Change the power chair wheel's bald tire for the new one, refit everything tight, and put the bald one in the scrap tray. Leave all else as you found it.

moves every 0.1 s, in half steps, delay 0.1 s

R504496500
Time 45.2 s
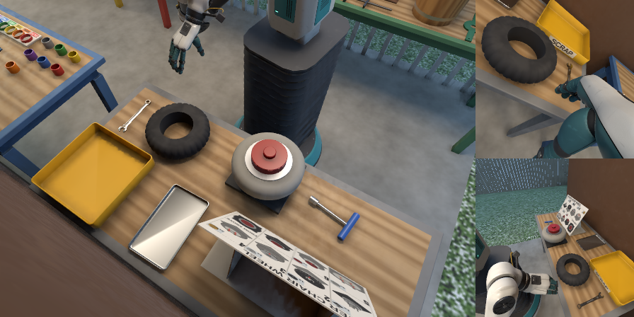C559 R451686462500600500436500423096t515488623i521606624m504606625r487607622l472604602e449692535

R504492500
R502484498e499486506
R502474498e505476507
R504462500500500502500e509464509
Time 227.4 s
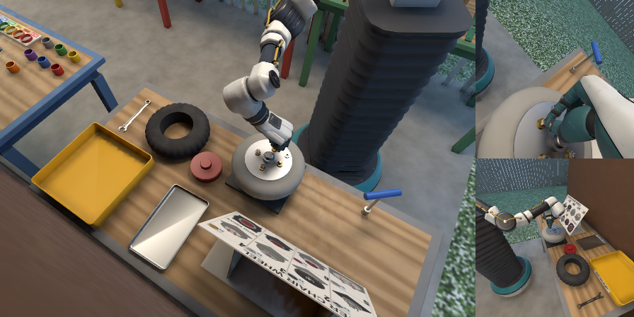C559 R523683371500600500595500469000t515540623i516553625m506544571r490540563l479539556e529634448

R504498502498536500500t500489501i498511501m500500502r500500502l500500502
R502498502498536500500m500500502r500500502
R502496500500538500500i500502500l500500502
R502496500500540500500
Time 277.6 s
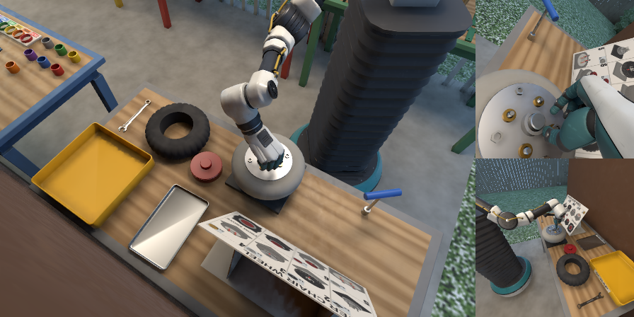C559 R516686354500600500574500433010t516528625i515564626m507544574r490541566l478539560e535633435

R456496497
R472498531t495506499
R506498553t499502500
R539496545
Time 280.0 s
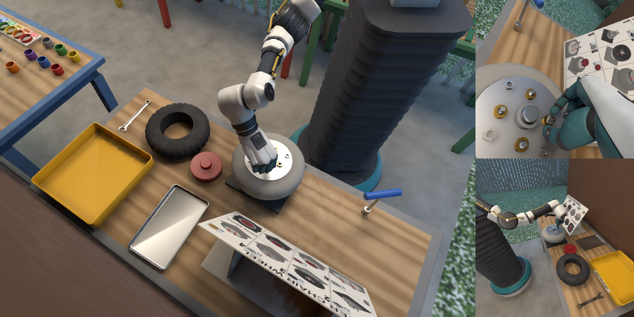C559 R513687355500600500554501416009t514530625i515564626m507544574r490541566l478539560e532637447

R504496500498546500500
hold
R502496500500504500500
hold
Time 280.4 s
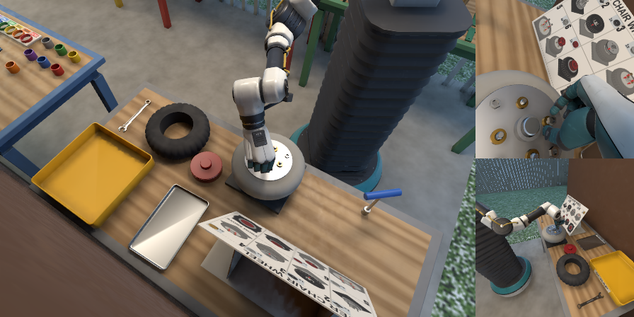C559 R513687355500600500529500404009t514530625i515564626m507544574r490541566l478539560e532639452

hold
hold
hold
R502498502
R500498500
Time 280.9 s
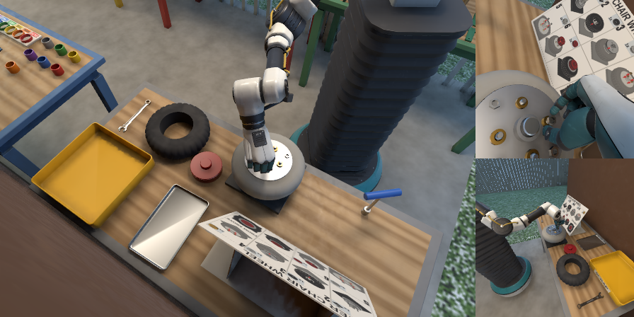C559 R513687355500600500529500404009t514530625i515564626m507544574r490541566l478539560e532639452

hold
R502498500
hold
hold
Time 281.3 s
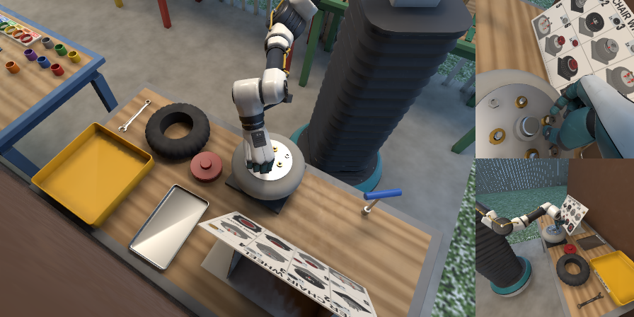C559 R513687355500600500529500404009t514530625i515564626m507544574r490541566l478539560e532639452

Rt501506500i501494500
hold
Rt501506500i501494500
R502496500t500502500
Rt501506498i501494498r500500499
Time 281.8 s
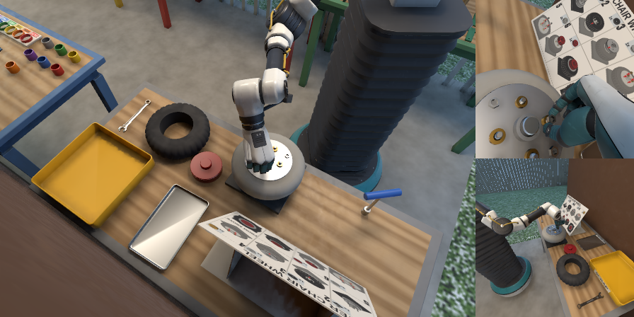C559 R513687355500600500529500404002t515534625i516560626m507544574r490541566l478539560e532639452

Rt501511496i501490496m500500497r500500497l501500497
Rt501514495i502487495
Rm500500497r500500497
Rt501514496m500500497r500500497l501500497
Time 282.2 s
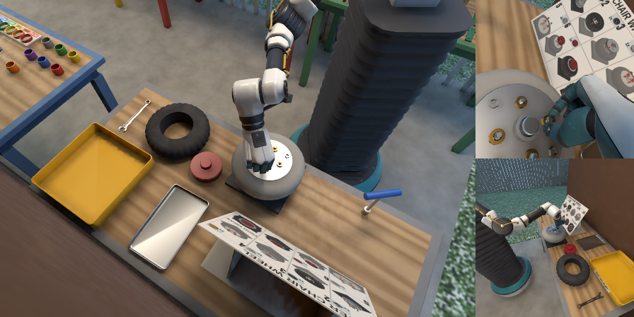C559 R513687355500600500529500404001t515535624i516558625m507544572r490541564l479539557e532639452

Rm500500497
Rm500500497r500500497
Rm500500497r500500497l500500498
hold
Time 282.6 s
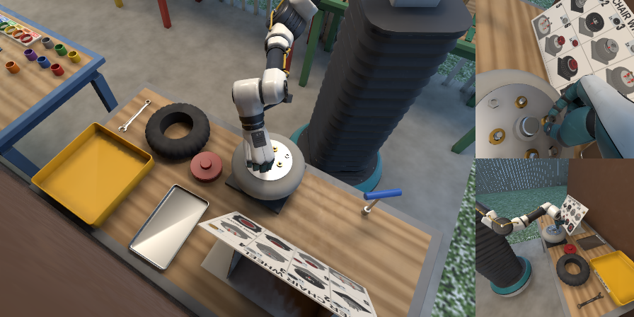C559 R513687355500600500529500404001t515535625i516558625m507544568r490540560l479539554e532639452

Rm500500497r500501497l500501498
hold
Rm500500497r500501498l500501499
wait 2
R502496500t502513496m500501499r500501499l500501499
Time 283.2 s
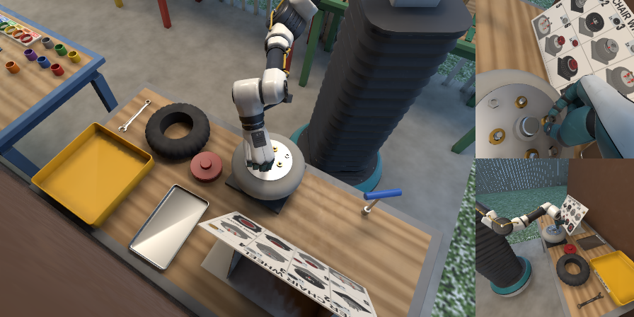C559 R513687355500600500529500404001t515535625i516558625m507544564r490541557l478540552e532639452

hold
hold
R504496498500484500500
R504494498500468500500
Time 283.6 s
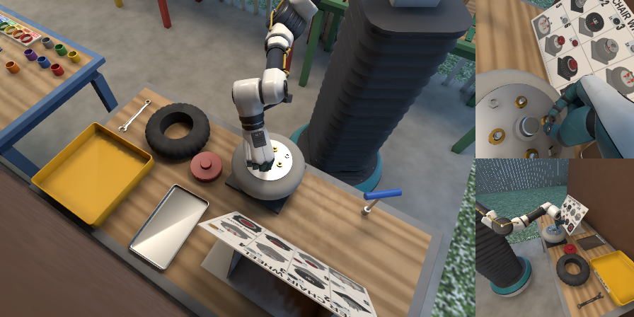C559 R513687355500600500537500407001t515535625i516558625m507545563r490542556l478541551e532639451

R504494500500460500500
R502494500500460500500
R504494500500462500500
R504492500500462500500
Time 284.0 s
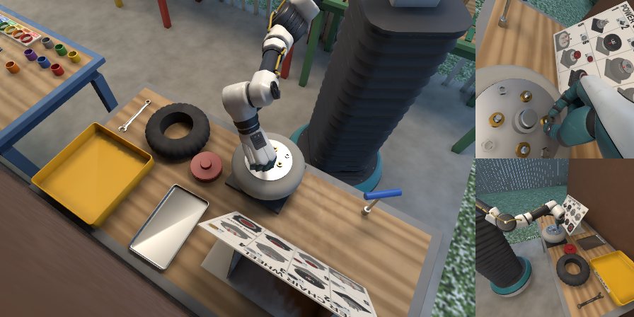C559 R513687354500600500562500422001t515535625i516558625m507545563r490542556l478541551e532636443

R504494500500460500500
R504494502500460500500
R502494504500462500500
R502494502500464500500
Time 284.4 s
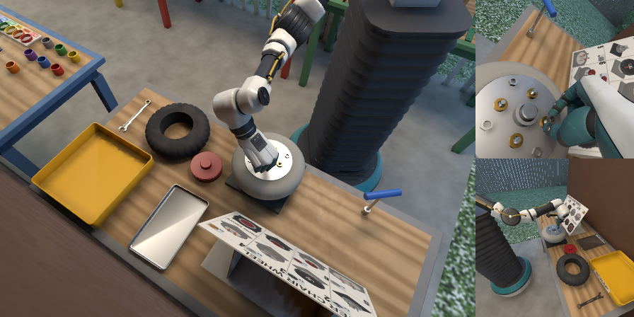C559 R513686354500600500580499440001t515535625i516558625m507545563r490542556l478541551e535631433

R504494502500474500500
R506492503500484502500t502514495r499501499
R504490504502492502500
R502488504502496500500
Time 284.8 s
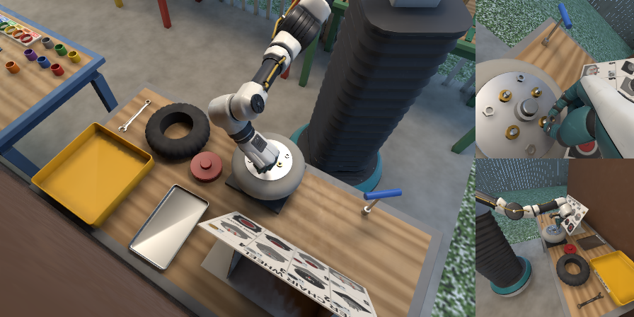C559 R513685354500600500588500452001t515535624i516558625m507545563r490543556l478541551e537627427

R502484502500496500500
R504482502500496500500
hold
hold
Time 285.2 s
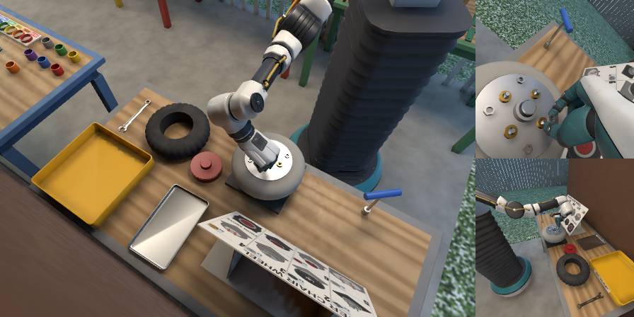C559 R513683354500600500589500454001t515536624i516558625m507545563r489543556l478541551e536626426

hold
hold
hold
R503494506
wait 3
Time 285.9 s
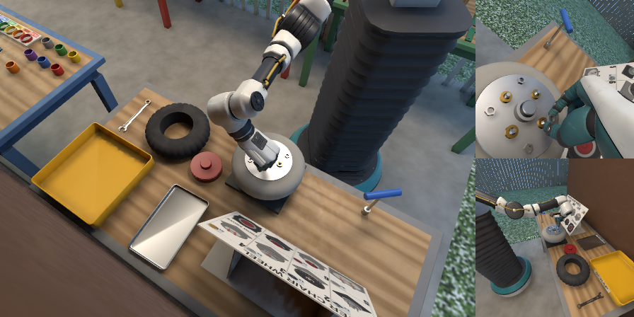C559 R513683355500600500589500454001t515536624i516558625m507545563r489543556l478541551e536626426

R527496489500502500500
R549500475500504500500
R547512477500504500500
R528522485
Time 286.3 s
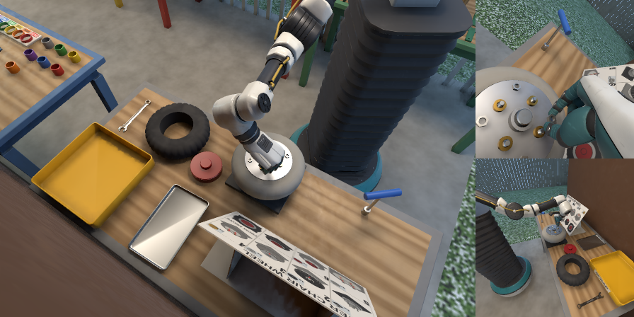C559 R519684351500600500588500453001t515536624i516558625m507545563r489543556l478541551e540629425

R513520493498502502500
R504512498
hold
hold
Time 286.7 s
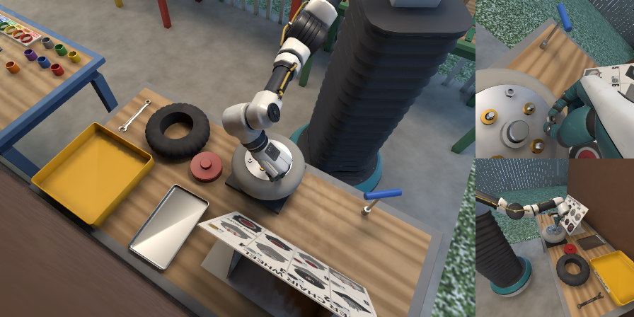C559 R521688349500600500588500452001t515536624i516558625m507545563r489543556l478541551e541629424

R502496504500500500500
hold
hold
R504498502t502510497i501491497
Rt500503499i500497499
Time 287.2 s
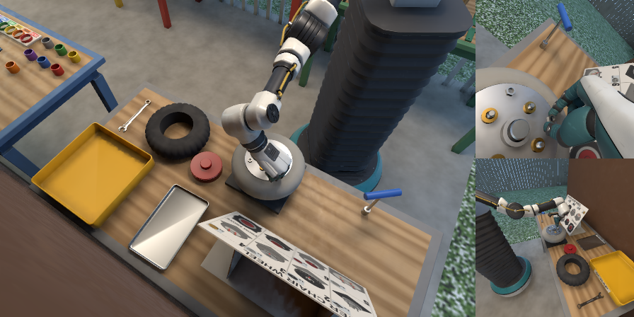C559 R521688349500600500588500452001t515535624i516558625m507545563r489543556l478541551e541629424

Rt500499500i500501500
Rt500497500i500503500
R504496502t500495500i500505500
Rt500496500
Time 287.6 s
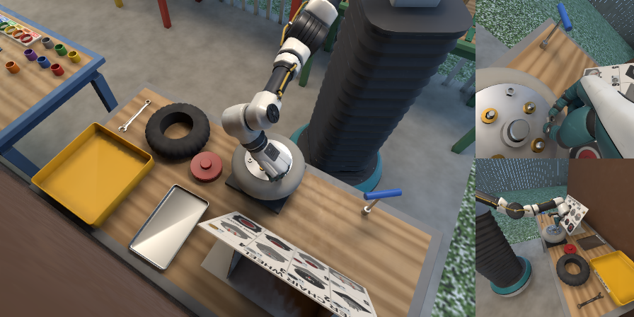C559 R521688349500600500588500452005t515532624i516561625m507545563r489543556l478541551e541629424

Ri500504500
Rt500498500
Ri499502500
hold
R502490504
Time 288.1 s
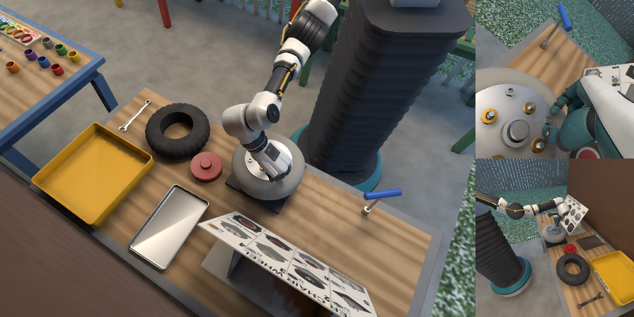C559 R521688349500600500588500452010t515529624i515565625m507545563r489543556l478541551e541629424

R502470502
R500450502500504500500m500498503r500499504l500500502
R499448512500520500500i500499500m500499504l500499503
R497460524500536500500m499499508r500498507l501498506
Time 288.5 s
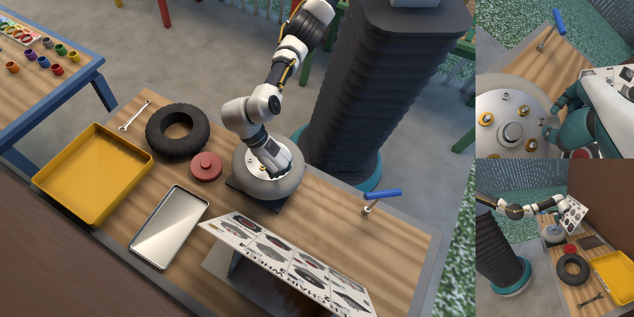C559 R521681350500600500584500446010t515529624i515565625m507544565r490542559l478541553e538631429

R496476534500550500500i500499500m499501505
R498488536500558500500m500500503r500501503l500500503
R498494534500560498500m500500502r500500502l500500502
R494496532500560498500m500500502r500500502l500500502
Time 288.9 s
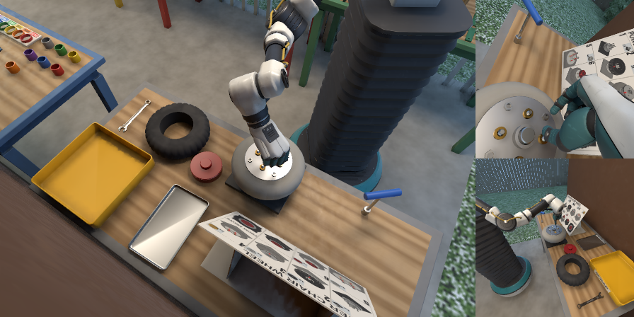C559 R519678357500600500556501417010t515529624i515564625m507544570r490542563l478540557e529636450

R494498532500560500500m500500502
R496498532498556500500m500500502
R500496520498534500500m500500502r500499501
Rm500500502
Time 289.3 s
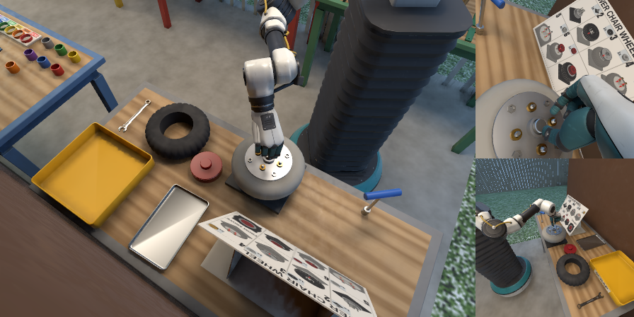C559 R518677363500600499522499402009t515529624i515564625m506543573r490540565l478539559e524634465

R502498500
hold
hold
hold
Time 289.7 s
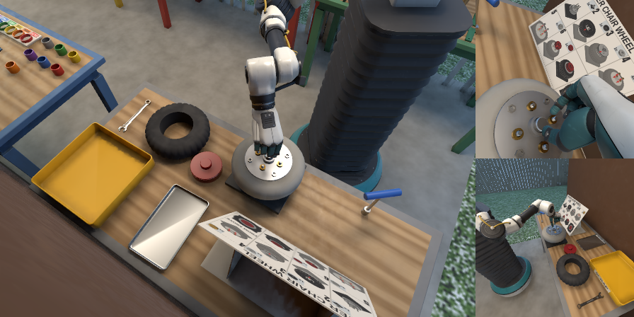C559 R518678363500600500522500402009t515529624i515564625m507543574r490540566l478539559e524634465

hold
R502498500
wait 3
Rt500499500i500502501m500500501
Rt500491502i500512503m499501510
Rt500476502i502526502m498514535
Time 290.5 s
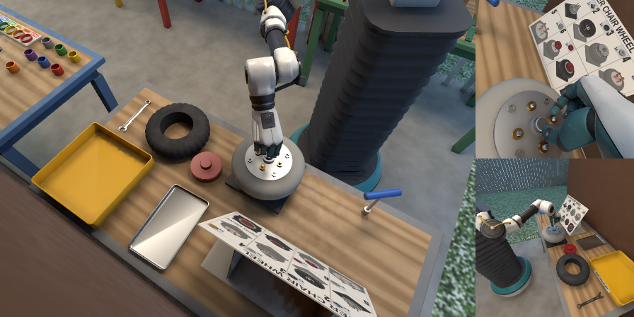C559 R518678362500600500522500402011t515529624i515566626m507543575r490540566l478539559e524635464

Rt500468500i505532499m497541547
Rt500468497i507528497m499558539
Ri506518497m502544518
Ri504509498m502525502
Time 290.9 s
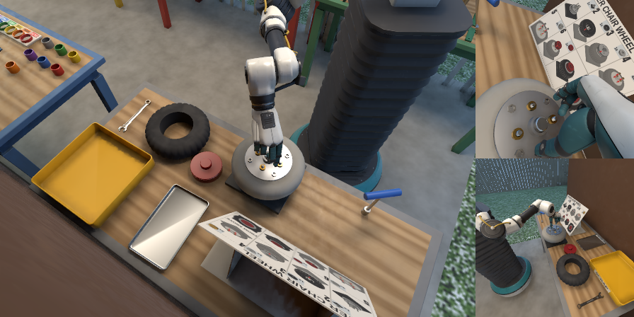C559 R518678362500600500522500402085t515495625i521601626m504588625r490540566l478539559e524635464

Rt500496499m502511499
hold
hold
hold
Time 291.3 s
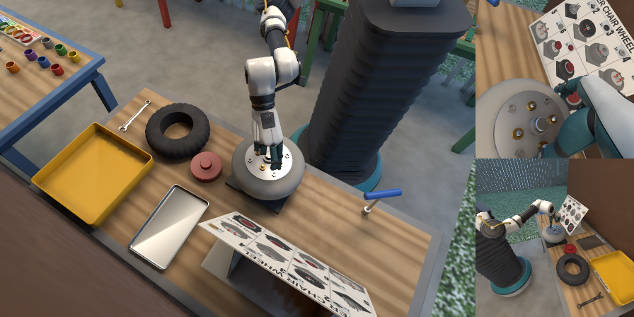C559 R518678362500600500522500402096t515488623i523606624m506606625r490540566l478539559e524635464

R502502500t500511501i500488501m500487500
R502508502
R502510502t500514501i500486501m500487501
R502510502t500512500i500489500m500487500
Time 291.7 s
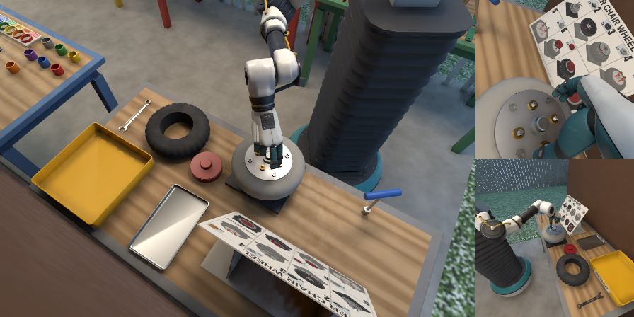C559 R518680363500600500522500402079t515499624i523594625m506593625r490540566l478539559e525635465

R502512502t500513500i500488500m500488500
R502512502t500513500i500489500m500488500
R502510502t500511500i500490500m500495500
R502508502t500504500i500495500m500495500
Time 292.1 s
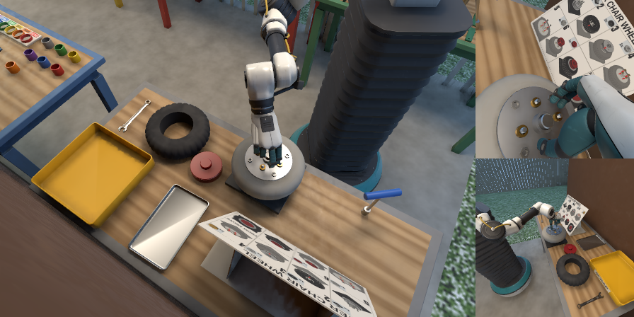C559 R518683363500600500522500402050t515514624i523580626m506580625r490540566l478539559e526637465

R502506502t500502500i500496500m500496500
R504506500t500501500m500498500
R504510500t501513498i500492499m500494499r500500498l501500499
R504516498t500505499i500497499m500497499r501500500l501500500
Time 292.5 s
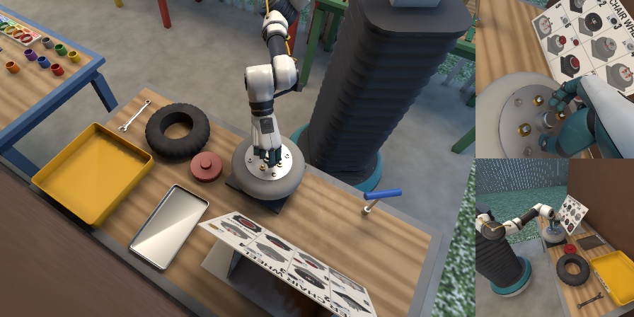C559 R518686363500600500522500402037t515522624i523573625m506574625r490540565l479539559e527638465

R504516500t500499500i500501500m500500501r500500501l501500501
R502512500m500502501r500500501
R502506502
hold
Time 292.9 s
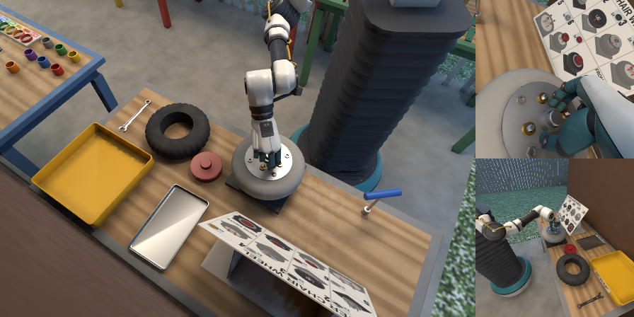C559 R518688363500600500522500402042t515518624i523575625m506575625r490540566l479539560e529640464

Rm500501500
R502498500
Rt500505500i500495500m500495500
hold
Ri500495500m500495500
Rt500504500i500495500m500495500
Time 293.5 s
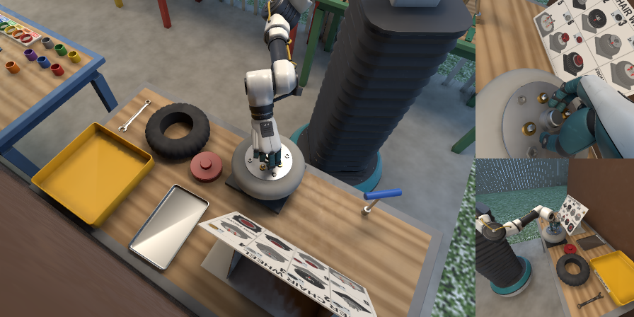C559 R518688363500600500522500402034t515522624i523571626m506571625r490540566l479539560e529640464

Rt500504500i500495500m500495500
Ri500494500m500499500
Rt500503499i500497499m500497499
Rt501513497i499494498m500493497r500501498l500500498
Rt502523493i499489496m500488495r500500497
Rt502525492i498487496m499487495l501500497
Rr500500497
Rr500500497l501500498
R502494500t501520494i499489497m500488496l500500498
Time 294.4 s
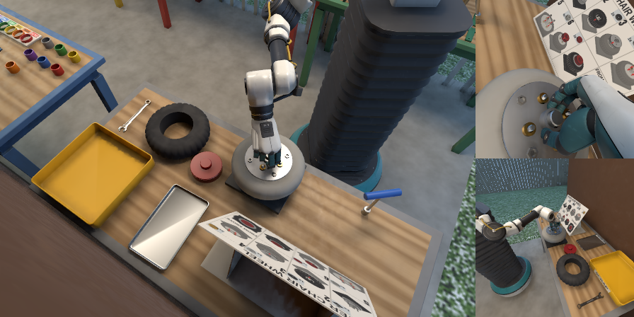C559 R518689363500600500522500402027t516525624i523568625m506569625r490540563l479540557e529640464

R500492500t501516496i499491498m500490497r500500497l500500498
R500488502t500515496i499491498l500500498
R502486502t500518495i499490498m500490497r500501497l500500498
R502482502t500521494i499488497m500488496l500501498
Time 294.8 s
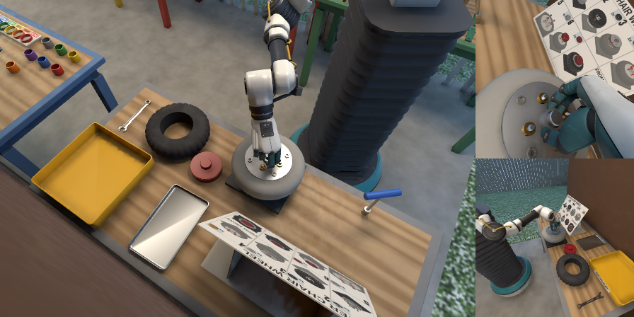C559 R518688363500600500522500402027t516526624i524568625m506568625r490540559l479540554e529639465

R502478502t500523493i498487496m500487495r500501498l500501498
R500478502r500501498
R500476502l500501499
R502468500
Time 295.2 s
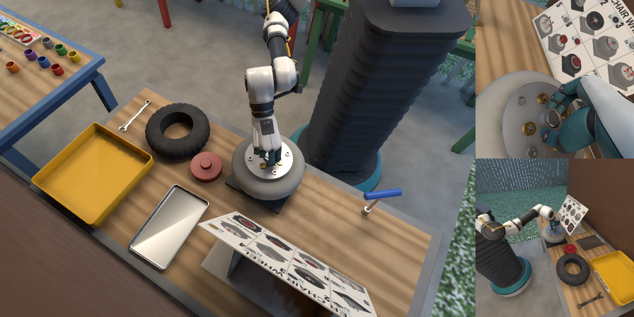C559 R518685363500600500522500402024t517528624i524567625m506568625r490541557l479541552e527638465

R502458500t499522493i499486496m500486495r499501499l500501499
R502452502500500500500
R502450502t500521493m500485494r500501499
R504450502
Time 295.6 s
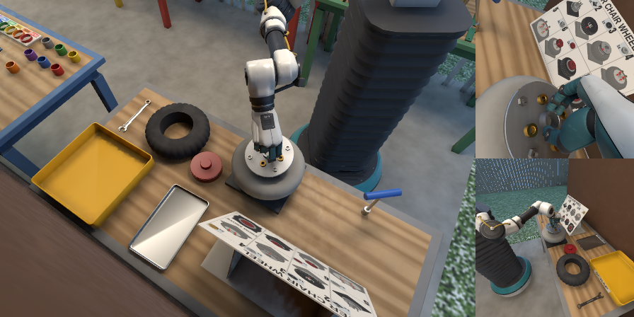C559 R518678363500600500522500402021t514529624i524563624m507568626r489542556l479542551e523633466

R506454501
R506470501t503523493i498491498m499484494
hold
hold
